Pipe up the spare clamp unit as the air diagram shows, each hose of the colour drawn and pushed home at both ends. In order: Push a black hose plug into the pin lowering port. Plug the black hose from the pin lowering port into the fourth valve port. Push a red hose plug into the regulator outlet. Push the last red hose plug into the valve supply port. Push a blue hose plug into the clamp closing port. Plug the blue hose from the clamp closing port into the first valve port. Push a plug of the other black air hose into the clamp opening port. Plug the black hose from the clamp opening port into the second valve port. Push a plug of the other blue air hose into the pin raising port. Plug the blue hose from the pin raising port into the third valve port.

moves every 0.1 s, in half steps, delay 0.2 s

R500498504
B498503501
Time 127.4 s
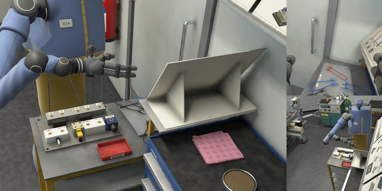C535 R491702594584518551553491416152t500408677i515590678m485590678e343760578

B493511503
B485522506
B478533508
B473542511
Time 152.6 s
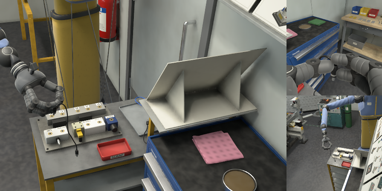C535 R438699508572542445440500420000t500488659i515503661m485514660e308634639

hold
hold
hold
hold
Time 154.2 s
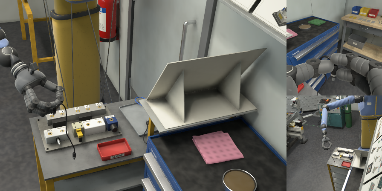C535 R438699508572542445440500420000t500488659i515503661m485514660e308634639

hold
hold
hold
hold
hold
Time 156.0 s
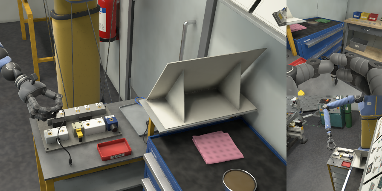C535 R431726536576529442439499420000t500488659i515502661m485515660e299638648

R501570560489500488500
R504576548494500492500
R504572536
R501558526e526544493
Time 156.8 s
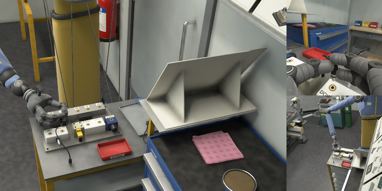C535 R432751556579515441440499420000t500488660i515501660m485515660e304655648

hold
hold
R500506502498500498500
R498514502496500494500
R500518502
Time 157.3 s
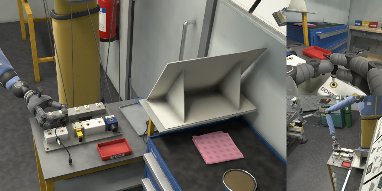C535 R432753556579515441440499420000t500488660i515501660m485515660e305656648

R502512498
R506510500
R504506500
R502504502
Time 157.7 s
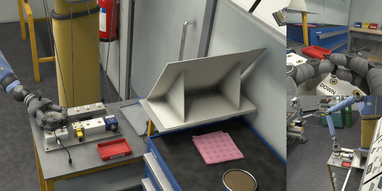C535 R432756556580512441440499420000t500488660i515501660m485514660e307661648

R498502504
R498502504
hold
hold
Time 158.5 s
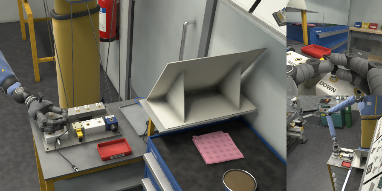C535 R432758555579511440440499420000t500488660i515501660m485514661e308662648

R498518506
R498518504
R502512502
R502504502
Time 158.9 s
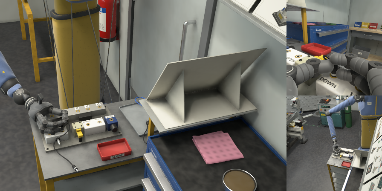C535 R432761556579511440440499420000t500488660i515501660m485514661e309664648

R500496502
hold
R500496504
hold
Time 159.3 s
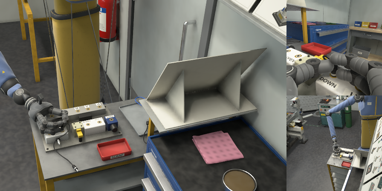C535 R432761555579512440440499420000t500488660i515501660m485514661e309664648

hold
Rt500516488i500491493m500485492
Rt500505493i500504497m500495495
Rt500492499i500517500m500505498
Rt500488499i500521501m500509499
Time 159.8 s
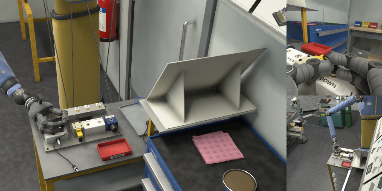C535 R432761555579512440440499420000t500488660i515501660m485514661e309664648

Rt500486501i500519502m500510501
Rt500492500i500510501m500506501
Rt500498500i500503500
hold
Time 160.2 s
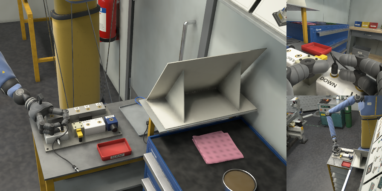C535 R432761556579512440440499420021t500477659i515521660m485521660e309664648

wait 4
R496494504
R492492508
R485484515t500493500i500507500m500507500
R479474519
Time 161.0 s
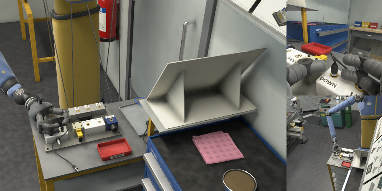C535 R432760556579512440440499420026t500475659i515524660m485523660e309664648

R477460519e480468503
R481446517i500502500
R490440510498500504500
R500442500494498510500
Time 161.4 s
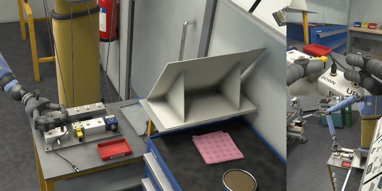C535 R428756559579512440440499420038t500469659i515530660m485530660e305659649

R508438490487496523500
R511430481479492535500
R515430475474488547500
R515442473470484557500
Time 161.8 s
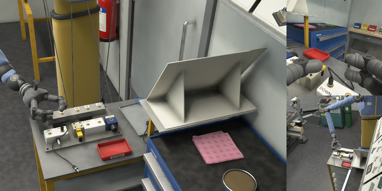C535 R427744559578516440441490420040t500468659i515531660m485530660e299648651

R517460471471480561500
R519468469471476561500
R519476465473472561500
R521482465473470561500
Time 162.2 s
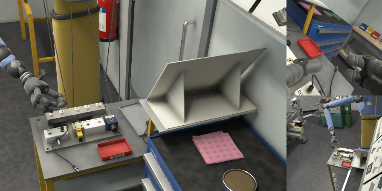C535 R430733552575533443460453421040t500468659i515531660m485530660e295636651

R520486463475468561500e533492469
R522488463477464559500
R522490461477460559500
R524496461478458557500
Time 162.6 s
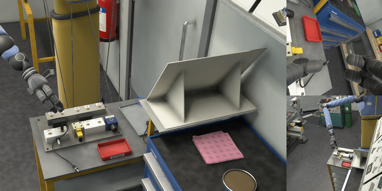C535 R434731545568553449502429429040t500468659i515531660m485530660e298633648

R522500463480456555500
R522502463482454553500
R523506465484452553500
R523510465488450551500e595496440
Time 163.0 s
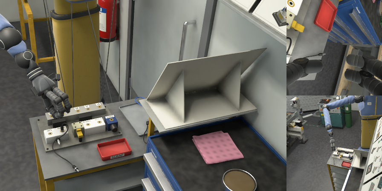C535 R438731536557571458551430450040t500468659i515531660m485530660e309634639

R523514467490448548500e607494437
R521518467492446546500e610492443
R519524473494444544500e620490443
R517528475496444544500
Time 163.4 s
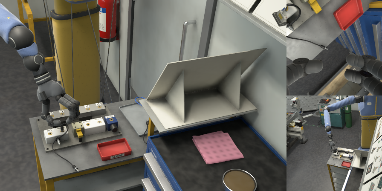C535 R442734528543585468585451483040t500468659i515531660m485530660e327633627

R515532477498442542500
R515538481502438540500
R513546483506440536500
R513558487507442534500
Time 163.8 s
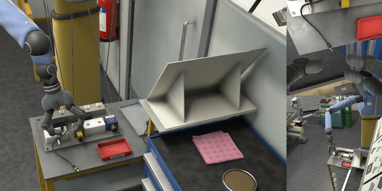C535 R444740522526595480595479524040t500468659i515531660m485530660e350630617

R512570489505450528500
R510580492505462522500
R506584494503476514500
R506572496500490506500
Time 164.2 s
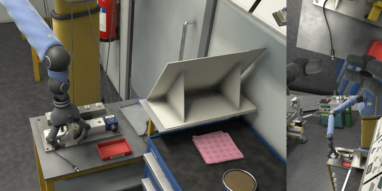C535 R447752519510599493579497561040t500468659i515531660m485530660e378632611

R500558500
R500538502
R500520504
hold
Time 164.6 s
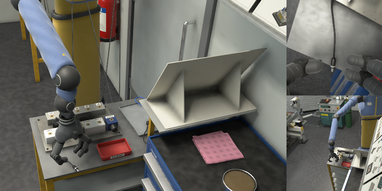C535 R447767517505600496572499570040t500468659i515531660m485530660e395641612

hold
hold
R502508502498498500500t500507500i500495500m500495500
R502518498498494500500
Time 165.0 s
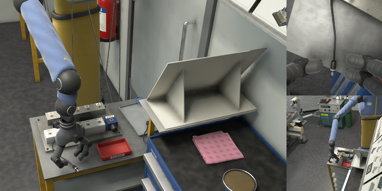C535 R448770517505600495572500569040t500468659i515531660m485530660e396643612

R502524500i500495500m500495500
R502524502500496500500i500495500m500495500
R500522504t500501500i500495500m500496500
R500516504t500502500m500497500
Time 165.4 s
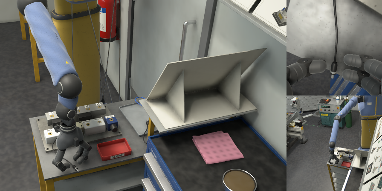C535 R448775516505600495570500571028t500475659i515526660m485525660e400646613

R498508506t500499500i500499500m500499500
Rt500503498i500497499m500496498
Rt500507496i500494498m500493497
Rt500510495i500492497m500491496
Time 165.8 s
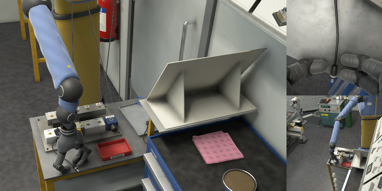C535 R448777515505600495569500572023t500476658i515521659m485522660e404649614

Rt500509496i500492498m500492497
Rt500507498i500494499m500494498
Rt500505499i500495500m500495499
Rt500506499i500496500m500494499
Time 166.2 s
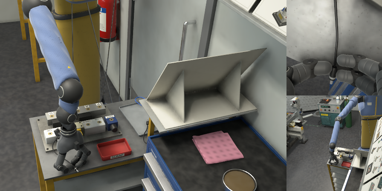C535 R448778515505600495569500572006t500485654i515513655m485514656e404649614

Rt500506498i500495500m500493499
Rt500507498i500495500m500492499
Rt500508497i500495499
Ri500495499m500491498
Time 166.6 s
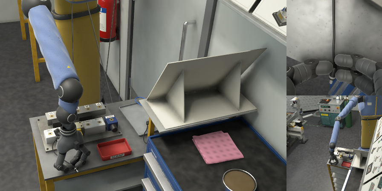C535 R448778515505600495569500572002t500486656i515509657m485513657e403649614

Rt500509496i500495498m500490497
Ri500495498
Ri500495498
R498498506
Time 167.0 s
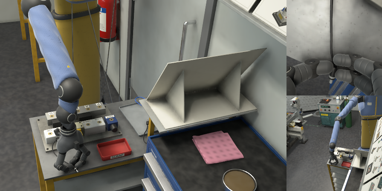C535 R448778515505600495569500572000t500487657i515507657m485512658e403649614

R498486506
R498470506t500510495i500495498m500489497e506484500
R498458506t500509495i500496498m500490496e500478498
R500454508t500506497i500499500m500493498
R498472508t500505498
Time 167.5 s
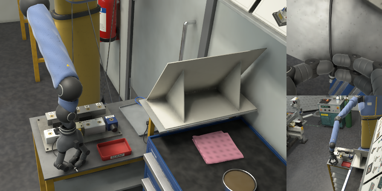C535 R448776515505600495570501572000t500487658i515506658m485512659e401646613

hold
hold
R500496506
R500492506t500507497i500497499m500492497
